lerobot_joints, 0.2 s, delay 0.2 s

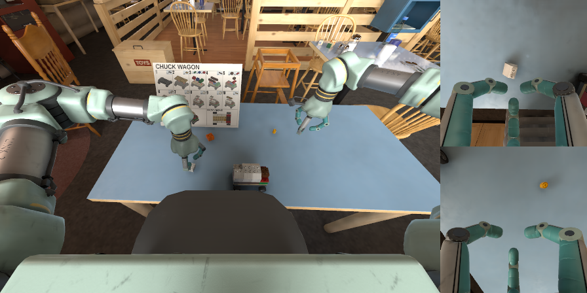R joints 102 51 -107 88 -112 98 -131, 535 -346 849, 0 0 -100, 73 -69 0, 40, tips 0 -28 133, 24 14 133, -25 14 133. L joints 92 33 -101 120 -123 96 -2, 411 115 797, 0 0 -100, 49 -87 0, 24, tips 0 20 133, 17 -10 132, -17 -10 133. Torso joints 254. Base. Head 0 52. Camera 101 -1 1282, 62 0 -79, 0 -100 0
{"right_j1.pos": 101.9, "right_j2.pos": 51.0, "right_j3.pos": -107.4, "right_j4.pos": 88.5, "right_j5.pos": -112.5, "right_j6.pos": 98.3, "right_j7.pos": -130.9, "right_grip.pos": 28, "right_thumb_x.pos": 0.0, "right_thumb_y.pos": -28.4, "right_thumb_z.pos": 133.3, "right_index_x.pos": 24.0, "right_index_y.pos": 13.9, "right_index_z.pos": 132.9, "right_middle_x.pos": -24.6, "right_middle_y.pos": 14.1, "right_middle_z.pos": 132.9, "left_j1.pos": 92.0, "left_j2.pos": 32.6, "left_j3.pos": -101.2, "left_j4.pos": 119.8, "left_j5.pos": -123.0, "left_j6.pos": 96.1, "left_j7.pos": -2.1, "left_grip.pos": 17, "left_thumb_x.pos": 0.0, "left_thumb_y.pos": 20.4, "left_thumb_z.pos": 133.0, "left_index_x.pos": 17.0, "left_index_y.pos": -9.9, "left_index_z.pos": 132.5, "left_middle_x.pos": -17.2, "left_middle_y.pos": -9.9, "left_middle_z.pos": 132.7, "t1.pos": 253.5, "forward.pos": 0.0, "left.pos": 0.0, "turn_left.pos": 0.0, "pan.pos": 0.0, "tilt.pos": 51.6}

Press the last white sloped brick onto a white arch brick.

{"right_j1.pos": 101.9, "right_j2.pos": 51.0, "right_j3.pos": -107.4, "right_j4.pos": 88.5, "right_j5.pos": -112.5, "right_j6.pos": 98.3, "right_j7.pos": -130.9, "right_grip.pos": 28, "right_thumb_x.pos": 0.0, "right_thumb_y.pos": -27.9, "right_thumb_z.pos": 133.4, "right_index_x.pos": 24.2, "right_index_y.pos": 13.8, "right_index_z.pos": 132.8, "right_middle_x.pos": -23.9, "right_middle_y.pos": 13.8, "right_middle_z.pos": 133.2, "left_j1.pos": 91.5, "left_j2.pos": 32.8, "left_j3.pos": -101.6, "left_j4.pos": 119.7, "left_j5.pos": -123.5, "left_j6.pos": 95.6, "left_j7.pos": -2.1, "left_grip.pos": 15, "left_thumb_x.pos": 0.0, "left_thumb_y.pos": 17.4, "left_thumb_z.pos": 133.0, "left_index_x.pos": 15.1, "left_index_y.pos": -8.5, "left_index_z.pos": 132.5, "left_middle_x.pos": -15.3, "left_middle_y.pos": -8.4, "left_middle_z.pos": 132.7, "t1.pos": 253.5, "forward.pos": 0.0, "left.pos": 0.0, "turn_left.pos": 0.0, "pan.pos": 0.1, "tilt.pos": 51.6}
